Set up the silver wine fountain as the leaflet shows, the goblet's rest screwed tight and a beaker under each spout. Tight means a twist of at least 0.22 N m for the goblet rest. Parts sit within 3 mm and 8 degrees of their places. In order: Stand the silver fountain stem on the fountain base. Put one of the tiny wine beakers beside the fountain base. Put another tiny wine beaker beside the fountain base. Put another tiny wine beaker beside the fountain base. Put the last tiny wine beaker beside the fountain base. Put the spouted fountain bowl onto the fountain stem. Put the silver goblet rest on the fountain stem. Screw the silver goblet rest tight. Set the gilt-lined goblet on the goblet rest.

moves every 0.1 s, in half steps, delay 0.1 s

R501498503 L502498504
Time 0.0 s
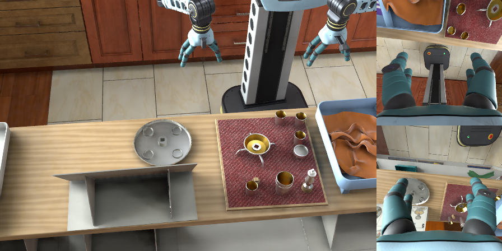C552 R514821582500600500598500519112t519434631i519566631m481566631r481434631e485798645 L619806569500600500402500481112t519566631i519434631m481434631r481566631e679772612

B501498499
B503493495
B505485489
B508477483
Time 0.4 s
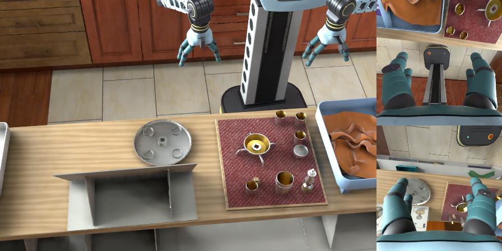C552 R512820582500600500598500518112t519434631i519566631m481566631r481434631e484798645 L617805568500600500402500482112t519566631i519434631m481434631r481566631e678772611

B511470478
B514464473
B515457469
B517452465
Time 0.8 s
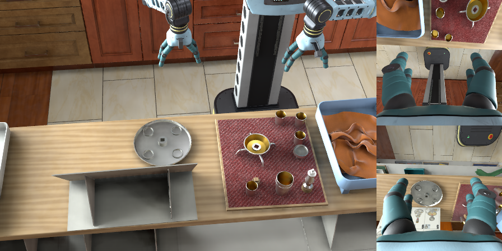C552 R492820582500600500599500511112t519434631i519566631m481566631r481434631e471798647 L597806560500600500401500488112t519566631i519434631m481434631r481566631e662772601

B518447462
B520443459
L499500502 B521439456
B521437454
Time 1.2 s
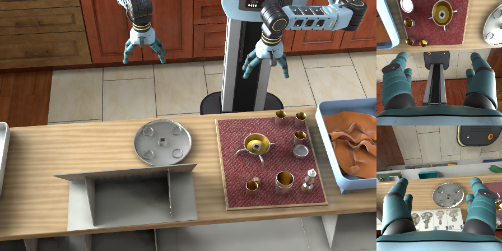C552 R460820584500600500600500500112t519434631i519566631m481566631r481434631e447798651 L562806551500600500400500500112t519566631i519434631m481434631r481566631e633772584

B521436454
B522436454
B522436454
B521438455
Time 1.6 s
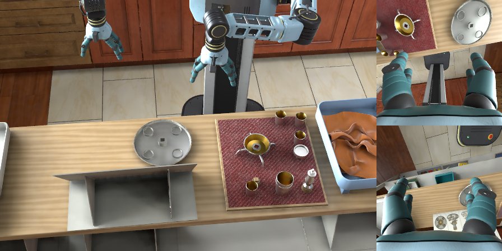C552 R423821591500600500599500486112t519434631i519566631m481566631r481434631e420798659 L518806545500600500401500513112t519566631i519434631m481434631r481566631e594772568

B520440457
B519444459
B518448462
B517454466
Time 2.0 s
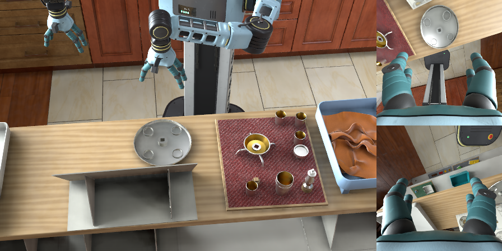C552 R390821602500600500597500474112t519434631i519566631m481566631r481434631e394798670 L479806544500600500403500525112t519566631i519434631m481434631r481566631e556772558

B515459470
B512465475
B510472480
B508480485
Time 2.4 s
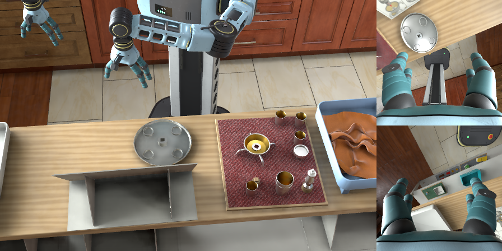C552 R368821612500600500594500466112t519434631i519566631m481566631r481434631e378798680 L452806547500600500406500533112t519566631i519434631m481434631r481566631e529772554

B505488490
hold
hold
hold
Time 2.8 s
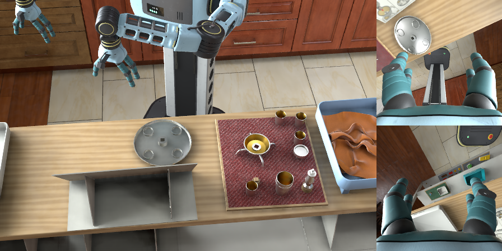C552 R363821615500600500593500464112t519434631i519566631m481566631r481434631e372798684 L445806548500600500407500536112t519566631i519434631m481434631r481566631e519772553

hold
hold
R522504476496494500500 L515506498497498501500e520496494
R550506448490488501500 L535514496492496502500e545486487
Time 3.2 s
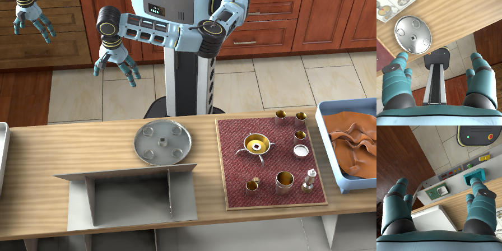C552 R363821615500600500593500464112t519434631i519566631m481566631r481434631e372798684 L446806548500600500407500536112t519566631i519434631m481434631r481566631e519772553

R570506426486482501500 L552518492489494503500
R577506418483482501500 L557520490488494504500
R578508416483482501500 L556522489489494503500
R576510417483482501500 L553522490489494503500
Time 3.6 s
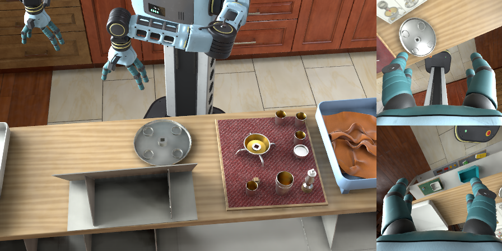C552 R372822605500600494596499472112t519434631i519566631m481566631r481434631e370793680 L452808546499600495406501533112t519566631i519434631m481434631r481566631e527771550

R577510418481480500500 L553522490489492503500
R577510418481480500500 L555520491489492503500
R580510417482480499500 L555520491489494503500
R580510417482480499500 L555520494489494503500
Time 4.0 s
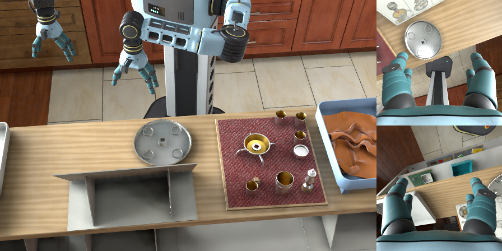C552 R385824589500599485599498483112t519434631i519566631m481566631r481434631e368782673 L461813544497599487404501529112t519566631i519434631m481434631r481566631e537772548

R578508416482480499500e501438433 L555522491489494503500
R576508417481480500500e505448426 L553522490489494503500
R577508415481480500500 L553522490489492503500
R577508415481480500500 L555522491489494503500
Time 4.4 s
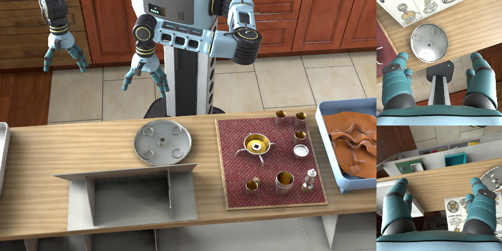C552 R398826575502597476600497494112t519434631i519566631m481566631r481434631e368771661 L470816542496598481403501525112t519566631i519434631m481434631r481566631e547774547

R578508416480480498500 L555524491489492503500
R580508417480480498500 L555524491489494503500
R580508417481480500500 L552522492489494503500
R577508418481480500500 L552522492487494502500
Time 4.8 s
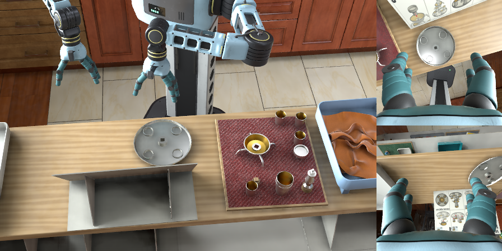C552 R410827561505594468600497506112t519434631i519566631m481566631r481434631e371763647 L478820540495596474402500522112t519566631i519434631m481434631r481566631e556776548

R576508417481480500500 L552522492487492502500
R576508417481480500500e533494417 L552522492489492503500
R577510418481480500500 L552522492489494503500
R574510423482482499500 L549520492489494503500
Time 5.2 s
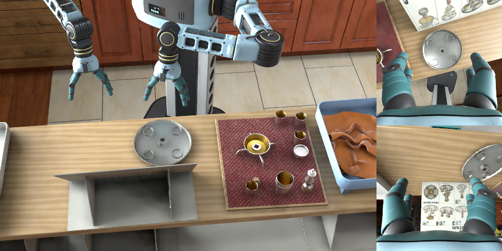C552 R422829547508591460599499517112t519434631i519566631m481566631r481434631e377759633 L487824539494594467402500518112t519566631i519434631m481434631r481566631e565778549

R555508444487486499500 L536514494
hold
hold
hold
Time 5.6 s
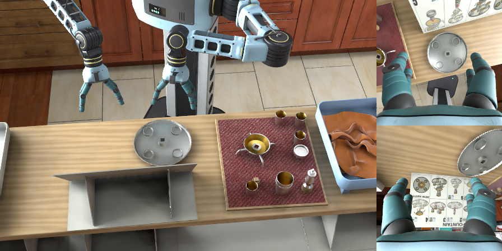C552 R431830538511589455597500524112t519434631i519566631m481566631r481434631e382760623 L492826537494593463401500516112t519566631i519434631m481434631r481566631e571780552

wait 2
R502498501
hold
R501496503 L502498504
R501496503
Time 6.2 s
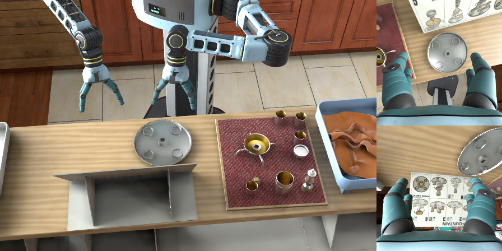C552 R431830538512588454597500524112t519434631i519566631m481566631r481434631e382760623 L492826537494593463401500516112t519566631i519434631m481434631r481566631e571780552

hold
hold
hold
L538500495497496501500
L574500489495494501500
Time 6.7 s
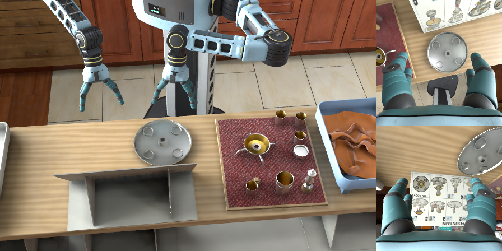C552 R431830538512588454597500524112t519434631i519566631m481566631r481434631e382760623 L492826538494593463401500516112t519566631i519434631m481434631r481566631e572780552

L604500483493492500500
L612498481491492499500
L613498479491492499500
L611500478491492499500
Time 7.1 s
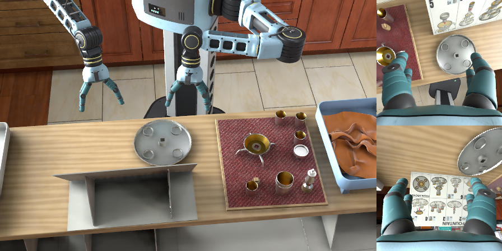C552 R431830538512588454597500524112t519434631i519566631m481566631r481434631e382760623 L506826535495591460401500512112t519566631i519434631m481434631r481566631e585782559

L611500478491492499500
L610500480492490498500
L612498481492490498500
L612498481493490500500
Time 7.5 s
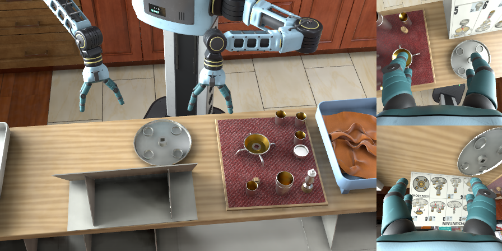C552 R431830538512588454597500524112t519434631i519566631m481566631r481434631e382760623 L524826531496589455400500508112t519566631i519434631m481434631r481566631e600785574

L613498479491492499500
L613498479491492499500e543518607
Re498504499 L613498479491492499500e533520600
L613498479491490499500e523518593
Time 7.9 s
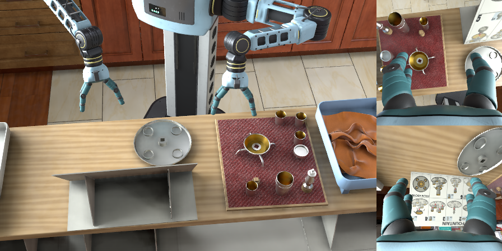C552 R431830538512588454597500524112t519434631i519566631m481566631r481434631e382760623 L541826528498588452400500504112t519566631i519434631m481434631r481566631e610787592

L612500481491490499500e519518593
L612502481491490499500e512516584
L613500479491492499500e505514573
L607500481493492500500e502512562
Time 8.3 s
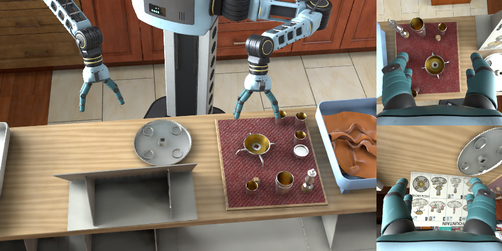C552 R431830538512588455597500524112t519434631i519566631m481566631r481434631e382760623 L562826524501585447400500498112t519566631i519434631m481434631r481566631e613790608

L578500486494494499500
L544500494
hold
hold
